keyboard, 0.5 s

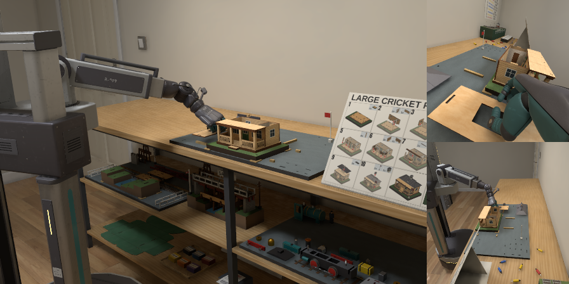R 10 503 1930, 33 90 29, 68 -1 -73, 0, tips 18 33 104, 19 61 104, 7 33 78, -8 29 71, -17 31 63. Base. Camera 550, -1 27 96, 100 5 0

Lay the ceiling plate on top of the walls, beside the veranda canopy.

> r7
